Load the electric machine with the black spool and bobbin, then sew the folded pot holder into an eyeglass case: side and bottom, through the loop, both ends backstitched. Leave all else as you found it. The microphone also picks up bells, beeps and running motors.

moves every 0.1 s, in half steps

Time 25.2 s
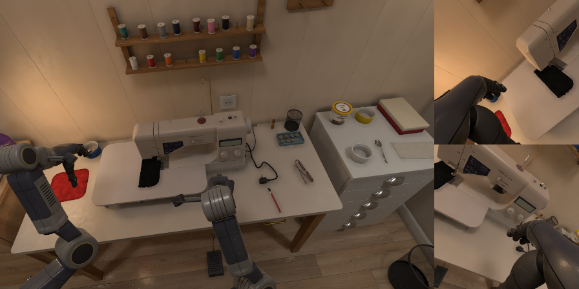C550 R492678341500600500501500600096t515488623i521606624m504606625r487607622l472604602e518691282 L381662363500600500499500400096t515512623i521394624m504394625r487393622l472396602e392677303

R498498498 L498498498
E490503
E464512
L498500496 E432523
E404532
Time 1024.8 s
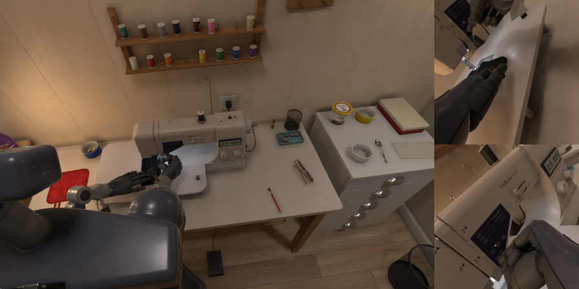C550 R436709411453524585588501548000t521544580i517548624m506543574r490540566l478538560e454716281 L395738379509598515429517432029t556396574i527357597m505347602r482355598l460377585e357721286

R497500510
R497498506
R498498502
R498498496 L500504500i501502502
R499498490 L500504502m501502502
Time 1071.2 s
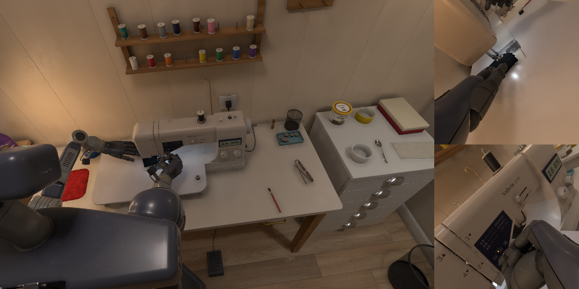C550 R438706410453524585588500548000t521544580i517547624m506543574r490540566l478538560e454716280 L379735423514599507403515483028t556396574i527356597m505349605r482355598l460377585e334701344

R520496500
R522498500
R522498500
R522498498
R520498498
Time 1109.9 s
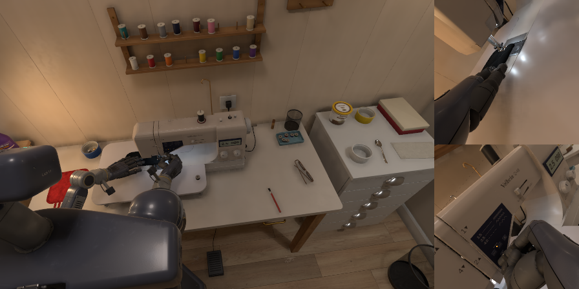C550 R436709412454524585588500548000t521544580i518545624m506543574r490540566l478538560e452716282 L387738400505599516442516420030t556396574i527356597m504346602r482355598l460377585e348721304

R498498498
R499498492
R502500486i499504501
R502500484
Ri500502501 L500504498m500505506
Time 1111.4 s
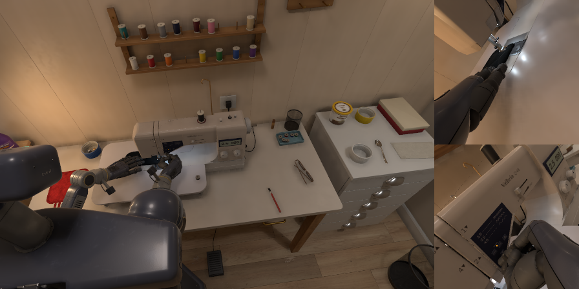C550 R436709412453524585588500548000t521544580i518545624m506543574r490540566l478538560e452716282 L387738400505599517442516420030t556396574i526357597m504346602r482355598l460377585e348721304

R498498496
R499498490
R501498492 L500504498
Ri499502501 L502504498
L502504498496498504500i501500500
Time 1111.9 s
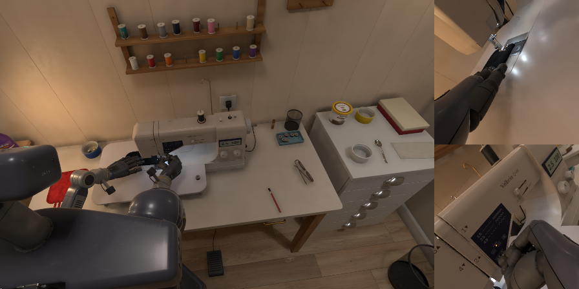C550 R436709411453524585588500548000t521544580i518546624m506543574r490540566l478538560e452716281 L387738400505598517442516420029t556396574i527357597m505347602r482355598l460377585e348721304

L500504498
Ri500501500 L500504498
hold
Li499500500m499505506
Ri500499500 L500504498496498502500
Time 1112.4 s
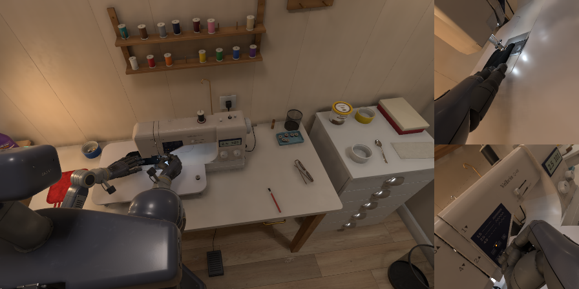C550 R436709411453524585588500548000t521544580i517548624m506543574r490540566l478538560e452716281 L387738401504599516443516420029t556396574i527357597m505347602r482355598l460377585e348721304

hold
Ri500500501
hold
L500506498
L502506498
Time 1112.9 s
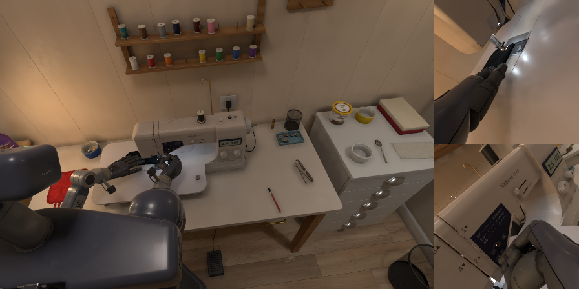C550 R436709411453524585588500548000t521544580i517547624m506543574r490540566l478538560e452716281 L387738401504599516443516419030t556396574i526356597m505347602r482355598l460377585e348721305

L502506498498498502500
hold
hold
Lm499506506
hold
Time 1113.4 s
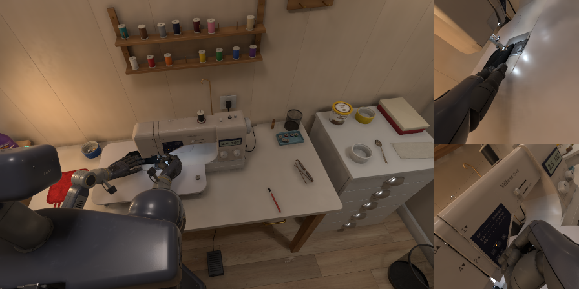C550 R436709411453524585588500548000t521544580i518547624m506543574r490540566l478538560e452716281 L387738401504598517444516419030t556396574i526356597m504347602r482355598l460377585e348721304

L500504496496498502500
hold
L500504498
hold
Lm500505506
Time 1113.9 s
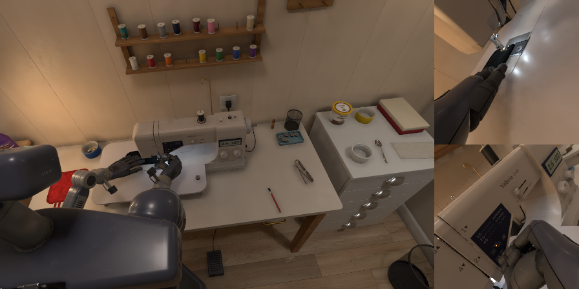C550 R436709411453524585588500548000t521544580i518547624m506543574r490540566l478538560e452716281 L387738401504598517445516418029t556396574i526356597m504347602r482355598l460377585e348721304

L498506498496498502500
hold
L500504498
hold
L500504500
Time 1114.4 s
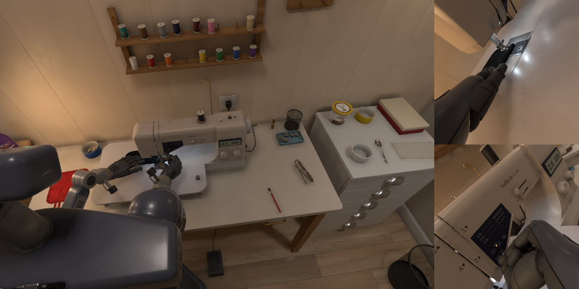C550 R436709411453524585588500548000t521544580i518547624m506543574r490540566l478538560e452716281 L387738401504598517445516418030t556396574i526356597m504347602r482355598l460377585e348721304

L500504500
hold
L500504498
L500504500
hold
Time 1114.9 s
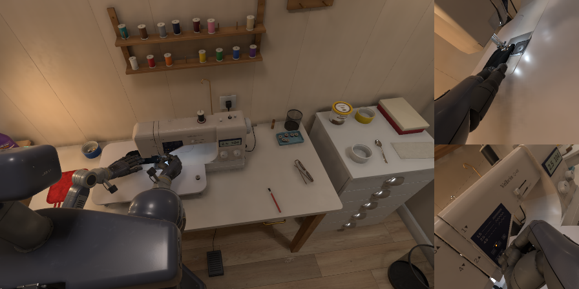C550 R436709411453524585588500548000t521544580i518547624m506543574r490540566l478538560e452716281 L387738402504598517445516418030t556396574i526356597m504347602r482355598l460377585e348721305

Lm499505505
hold
L498504500
hold
L498506500
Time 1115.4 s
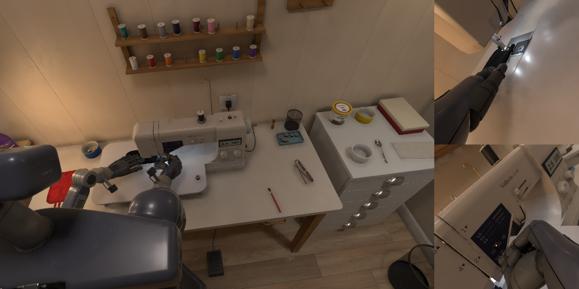C550 R436709411453524585588500548000t521544580i518547624m506543574r490540566l478538560e452716281 L387738402504599517445516418029t556396574i526356597m504347602r482355598l460377585e348721305

Lm500505504
L500504500
R500500498
hold
Lm500505506
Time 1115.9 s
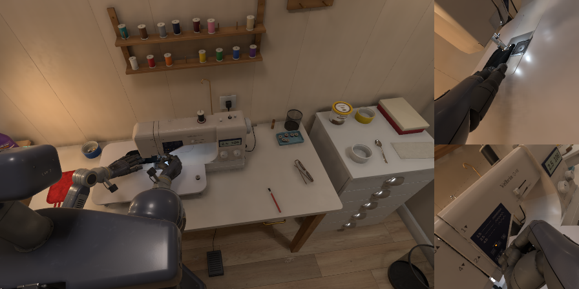C550 R436709411453524585588500548000t521544580i518547624m506543574r490540566l478538560e452716281 L387738402504599517445516418029t556396574i526356597m504347602r482355598l460377585e347721306

R500498498
L498504498
Lm500504505
Lm499504505
hold
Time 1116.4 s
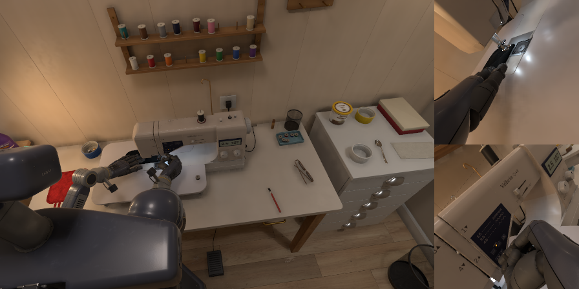C550 R436709411453524585588500548000t521544580i518547624m506543574r490540566l478538560e452716280 L387738402504599517445516418030t556396574i526356597m505347602r482355598l460377585e347721306

hold
L500504500
hold
L500504500
L500504500
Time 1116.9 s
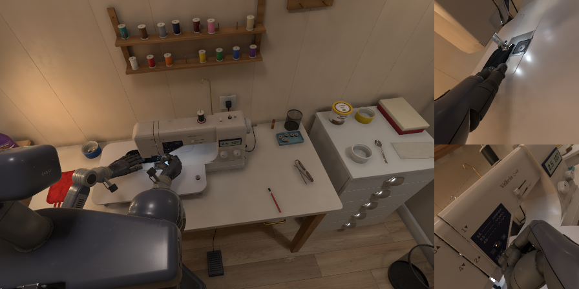C550 R436709411453524585588500548000t521544580i518547624m506543574r490540566l478538560e452716280 L387738403504599517445516418030t556396574i526356597m504346602r482355598l460377585e347721306

L500504500
L500504500
hold
Lm500505506
L500504500
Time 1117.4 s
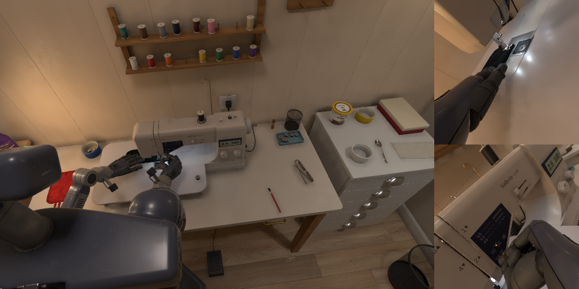C550 R436709411453524585588500548000t521544580i518547624m506543574r490540566l478538560e452716281 L387738403504599517445516418030t556396574i526356597m504346602r482355598l460377585e347721306

hold
hold
L498504498m500505505
L498504500m500505504
Lm500506505
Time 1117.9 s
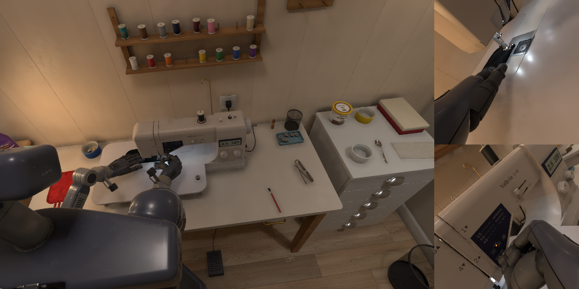C550 R436709411453524585588500548000t521544580i518547624m506543574r490540566l478538560e452716281 L387738404504599517445516418030t556396574i526356597m505347602r482355598l460377585e347721307

L500504500
hold
Lm499505505
L498506498
Lm499504505
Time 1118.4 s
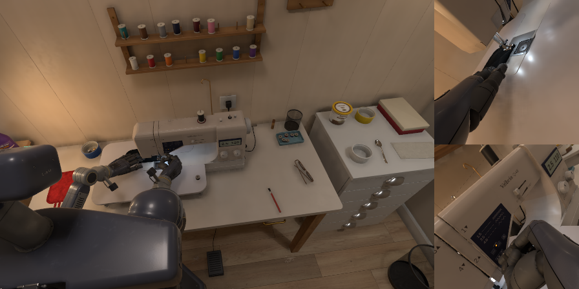C550 R436709411453524585588500548000t521544580i518547624m506543574r490540566l478538560e452716280 L387738404504599517445516418029t556396574i526356597m505347602r482355598l460377585e347721307

L498504500
hold
hold
hold
L500504500
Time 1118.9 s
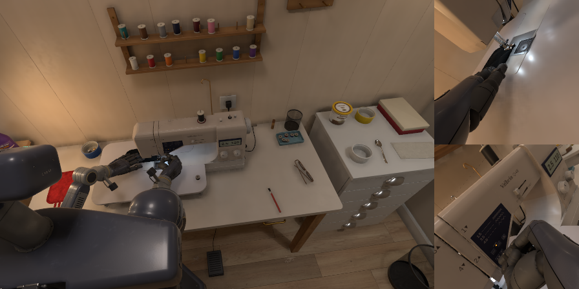C550 R436709411453524585588500548000t521544580i518547624m506543574r490540566l478538560e452716280 L387738404504599517445516418030t556396574i526356597m505347602r482355598l460377585e347721307

hold
L500504500
L500504500
hold
L500504500m498505505
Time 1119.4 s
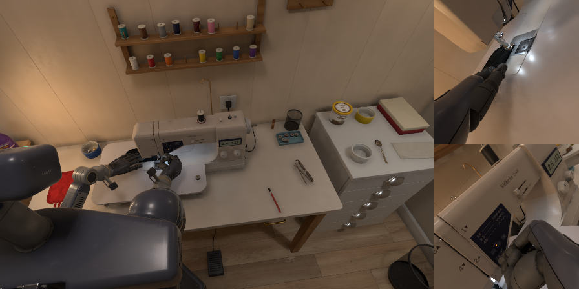C550 R436709411453524585588500548000t521544580i518547624m506543574r490540566l478538560e452716280 L387738405504599517445516418030t556396574i526356597m505347602r482355598l460377585e347721308

hold
hold
L500504500m499505506
hold
hold
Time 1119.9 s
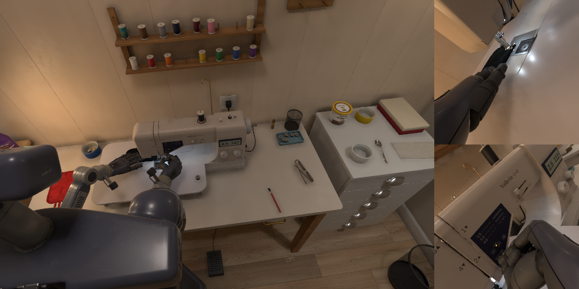C550 R436709411453524585588500548000t521544580i518547624m506543574r490540566l478538560e452716280 L387738405504599517445516418030t556396574i526356597m504346602r482355598l460377585e346720308

R500500504
R499498510 L498504500
R499498508
hold
R498498498 L500506500
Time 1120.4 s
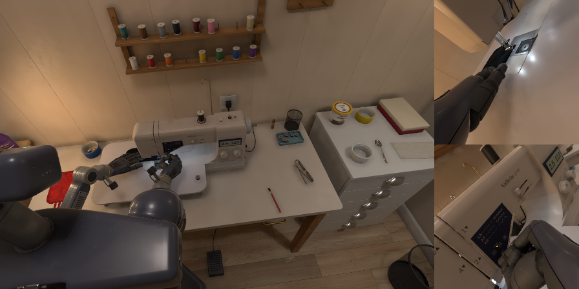C550 R436709412454524585588500548000t521544580i518545624m506543574r490540566l478538560e452716282 L387738405504599517445516418030t556396574i526356597m504347602r482355598l460377585e346720309

R499498492i499503501 L500504502
R500498486i499503501
R502500486
R503500490
Ri500499500
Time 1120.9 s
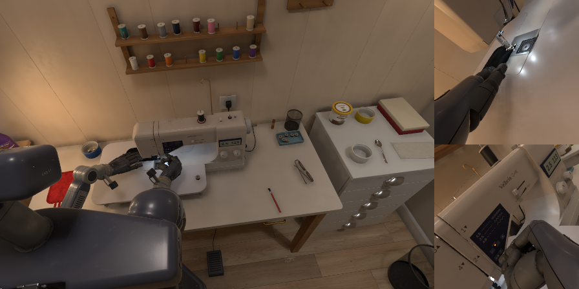C550 R436709410453524585588500548000t521544580i517549625m506543574r490540566l478538560e451715279 L387738406504599517445516418030t556396574i526356597m504347602r482355598l460377585e346720309

hold
hold
R500498504
R499498510 Lm500505505
R499500512
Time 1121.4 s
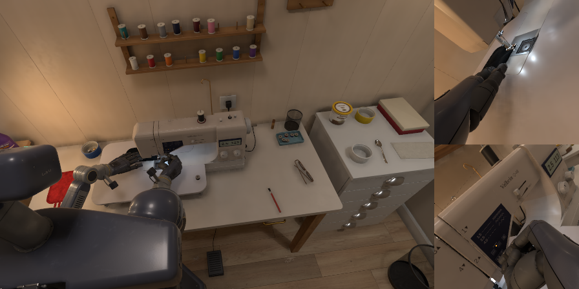C550 R436709411453524585588500548000t521544580i517548624m506543574r490540566l478538560e452716280 L387738406504599517445516418030t556396574i526356597m504347602r482355598l460377585e346720309

R499500512
hold
Ri500501501
R498498496i500502501
R499498490i499503501 L500504500
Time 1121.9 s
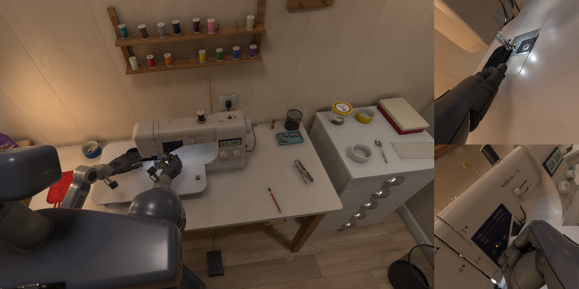C550 R436709412453524585588500548000t521544580i518546624m506543574r490540566l478538560e452716282 L387738406504599517445516418030t556396574i526356597m504347602r482355598l460377585e346720309

R501498490i499503501 L500504500496498502500
hold
hold
R500500500i500499500 Lm499505505
R499500506
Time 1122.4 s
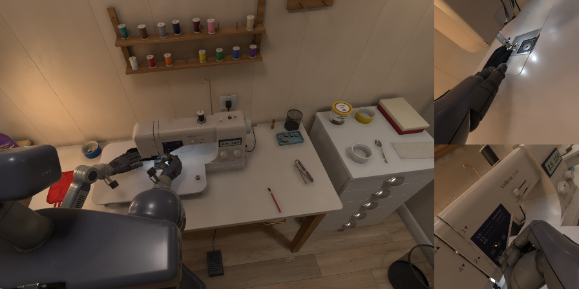C550 R436709411453524585588500548000t521544580i517548625m506543574r490540566l478538560e452716280 L387738406504599516446516417030t556396574i526356597m505347602r482355598l460377585e346720310

R499500512
R499500508
L500504498498498502500
R498498496 L500504500
R499498490
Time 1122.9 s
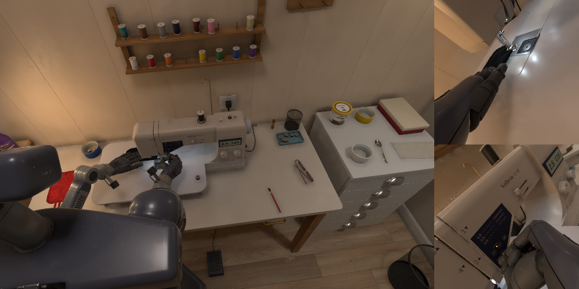C550 R436709412453524585588500548000t521544580i517546624m506543574r490540566l478538560e452716282 L387738406504599517446516417029t556396574i526356597m504347602r482355598l460377585e346720310

R500500486
R502500486i500501501
R501498490 Lm499504505
hold
hold
hold
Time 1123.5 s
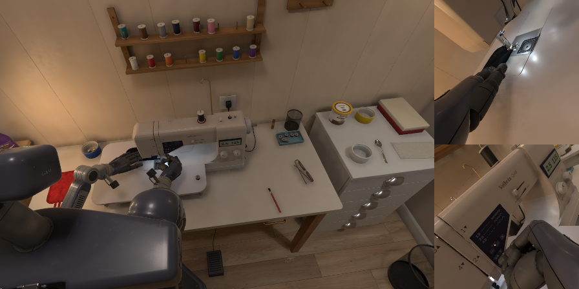C550 R436709410453524585588500548000t521544580i518547624m506543574r490540566l478538560e451715279 L387738406504599517446516417030t556396574i526356597m504347602r482355598l460377585e346720310

R498502498
R496506498
R494508497
R492510497
R494512499498500500500
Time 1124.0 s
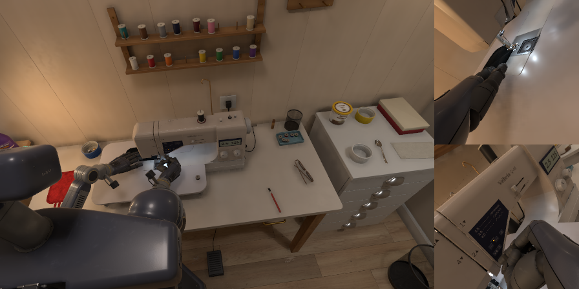C550 R435711409453524585588500548000t521544580i518547624m506543574r490540566l478538560e451715278 L387738406504599517446516417030t556396574i526356597m504347602r482355598l460377585e346720310

R496512500
R498510502
R500508502
hold
hold
hold
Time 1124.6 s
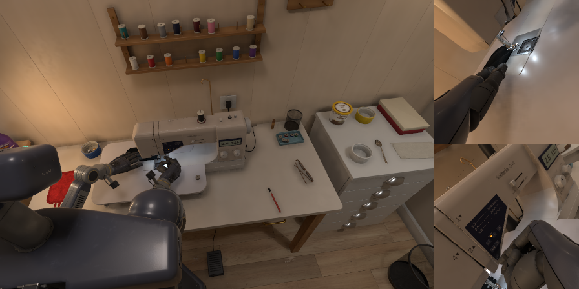C550 R434714410453525585588500548000t521544580i518547624m506543574r490540566l478538560e451715279 L387738406504599517446516417030t556396574i526356597m504347602r482355598l460377585e346720310

R499498506
R498496514
R498496516
R500496514
R499498508
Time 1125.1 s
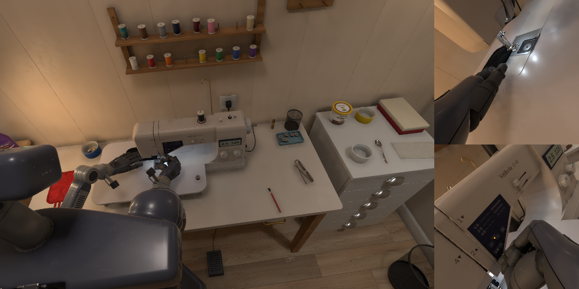C550 R434713413454525585588500548000t521544580i518545623m506543574r490540566l478538560e452716283 L387738406504599517446516417030t556396574i526356597m504347602r482355598l460377585e346720310

Ri499502501 L498506498
Lm501505504
Ri499504501 L498504496
Ri499506502 Lm501505505
Ri499507503
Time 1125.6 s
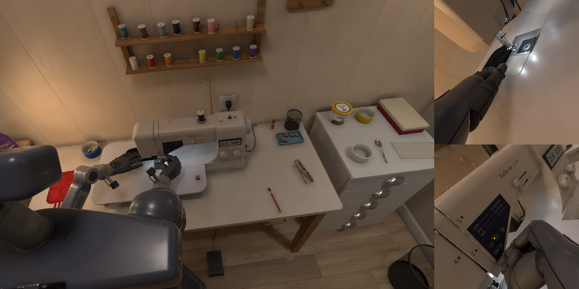C550 R434713413454525585588500548000t521544580i518543623m506543574r490540566l478538560e452717283 L387738406504599517447516417029t556396574i526356597m504347601r482355598l460377585e346720309

Ri499508503
L500504496
hold
Ri498509503
hold
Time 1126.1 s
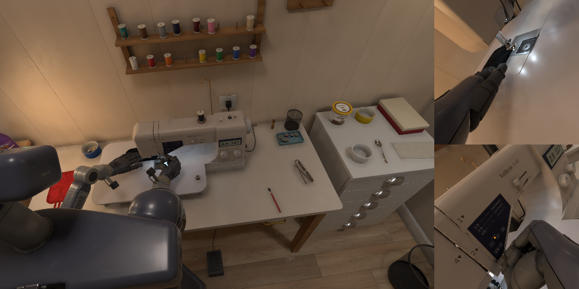C550 R434713413453525585588500548000t521544580i518544623m506543574r490540566l478538560e452717283 L387738406504599517447516417029t556396574i526356597m504347602r482355598l460377585e346720309

Ri498510503
Ri498511503 L500504496
Ri498512503
Ri498511503 Lm501504505
L500504498
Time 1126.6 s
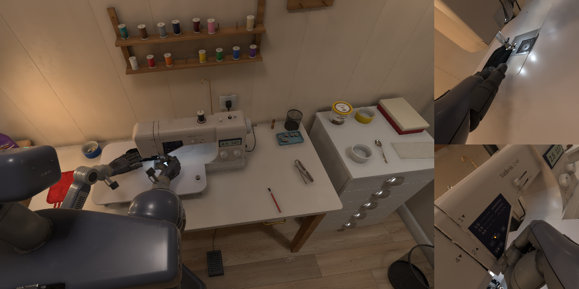C550 R434713413453525585588500548000t521544580i518545624m506543574r490540566l478538560e452717283 L387738405504599517447516417030t556396574i526356597m504347602r482355598l460377585e346720309

Ri498511503
L500504498
Ri498512503 L502504496
hold
hold
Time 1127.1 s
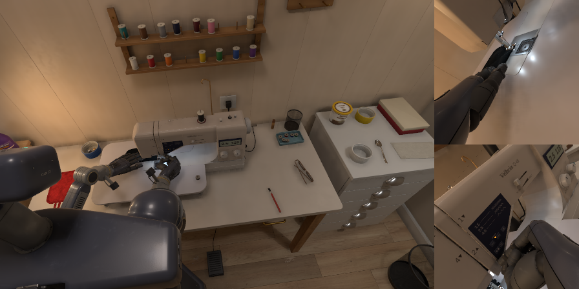C550 R434713413453525585588500548000t521544580i518545624m506543574r490540566l478538560e452717283 L387738405504599517447516417030t556396574i526356597m504346602r482355598l460377585e347720308

Ri498513504 L500504498
L500504496
Ri497515504
Ri498512503
L500504498m500505506
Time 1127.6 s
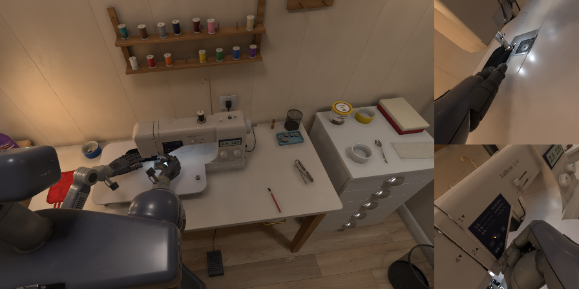C550 R434713413453525585588500548000t521544580i518546624m506543574r490540566l478538560e452717283 L387738405504599517447516417030t556396574i526356597m504346602r482355598l460377585e347721308

Ri498512504 L500504496
Ri497514504
Ri498513504 Lm501505505
R501498506i497514504 L500504498
R502498500i498513504
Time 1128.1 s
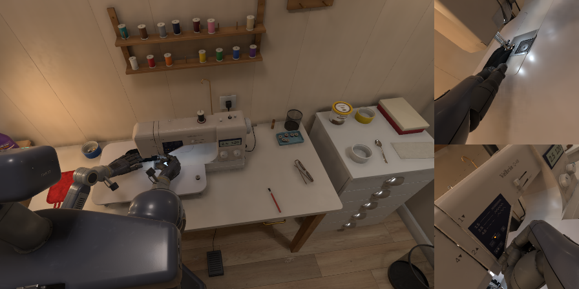C550 R434713413453525585588500548000t521544580i517547624m506543574r490540566l478538560e452717283 L387738404504599517447516417029t556396574i526356597m504347602r482355598l460377585e347721308

R503500492 L502504498
R505500489i498510503
R504500486
R501500490i500501500 L500504496m501504504
Ri501492498
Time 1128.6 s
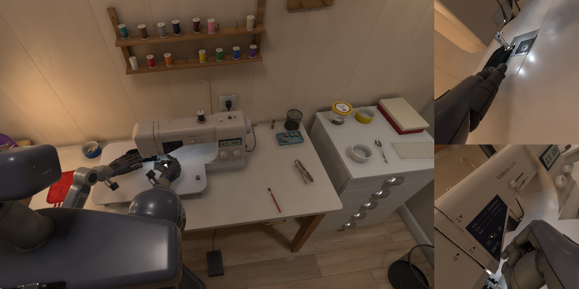C550 R434713410453525585588500548000t521544580i515558627m506543574r490540566l478538560e451715279 L387738404504599517447516417029t556396574i526356597m504347602r482355598l460377585e347721307

Ri502489497
Ri501492498
hold
R500498504i500499500
R499498512
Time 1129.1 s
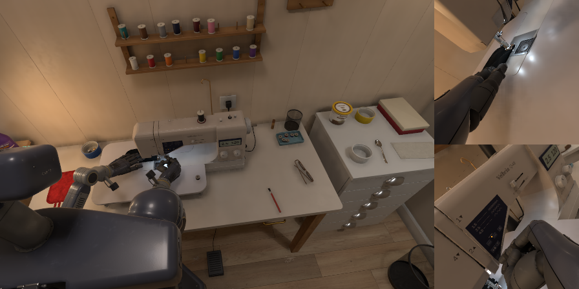C550 R434713411453524585588500548000t521544580i517549625m506543574r490540566l478538560e451715280 L387738404504599517447516417030t556396574i526356597m504347602r482355598l460377585e347721307

R498498516
R498496514
R499496508 L500504496
R497496506
Ri499504501 Lm501504504
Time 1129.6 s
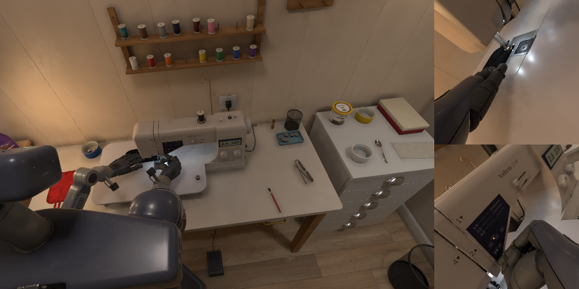C550 R434713413454525585588500548000t521544580i518545624m506543574r490540566l478538560e452717283 L387738404503599517447516417029t556396574i526356597m504347602r482355598l460377585e347721307

hold
L500504496
Ri499504501
Ri499507502 L500504496m501503505
Ri499508503
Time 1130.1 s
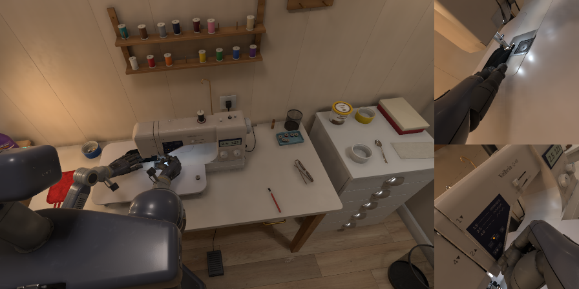C550 R434713413454525585588500548000t521544580i518544623m506543574r490540566l478538560e452717283 L387738404503599517447516417030t556396574i526356597m504346602r482355598l460377585e347721307

L500504496
Ri499506502 Lm500503504
Ri499507502 L500504498m500502502
Ri499508502
L498504498
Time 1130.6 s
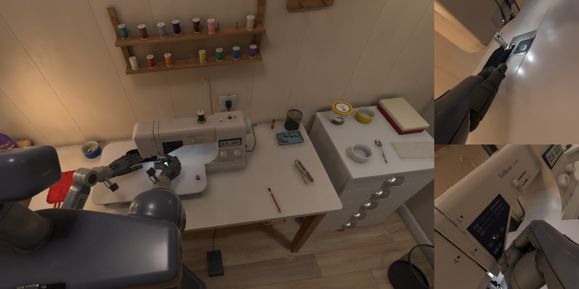C550 R434713413454525585588500548000t521544580i518545624m506543574r490540566l478538560e452717283 L387738403503599517447516417030t556396574i526356597m504347602r482355598l460377585e347721307

Lm501502502
L500506496496500502500
Lm501502501
Lm501502501
R498496504i499509503 Lm501502500
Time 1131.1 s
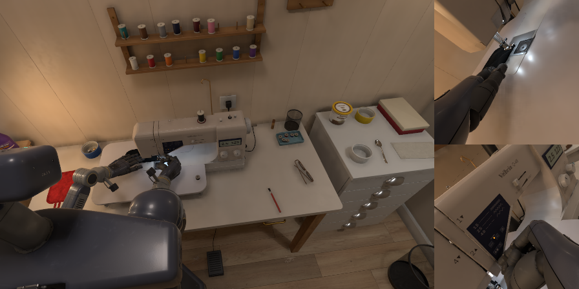C550 R434713413454525585588500548000t521544580i518545624m506543574r490540566l478538560e452717283 L387738403503599517447516417029t556396574i526356597m504347603r482355598l460377585e347721306

R498498498
R499500490i498510503 Lm501500498
R502500484 Lm500502501
R502500480 Lm500504503
R502500486i501497499 Lm500505505
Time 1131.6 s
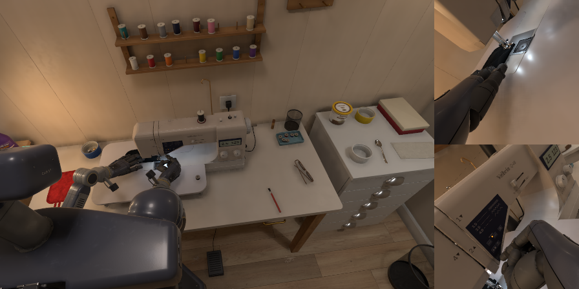C550 R434713410453525585588500548000t521544580i516555627m506543574r490540566l478538560e451715279 L387739403503599516447515417030t556396574i526356596m505346599r482355597l460377585e347721307

Ri501494498 Li501501501
Ri501494498
Ri500496499 Li501501501m499504506
Ri500498500 Lm499505506
Li500501501m499505507
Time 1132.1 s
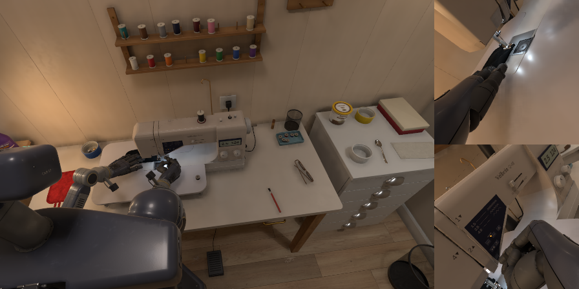C550 R434714409453525585588500548000t521544580i517548625m506543574r490540566l478538560e450714278 L387739403503599516447516417030t556396574i527356596m505346601r482355598l460377585e347721306

Lm499504506
R502496496 Li500501501
R507492493
R511490493
R513488495502500500500
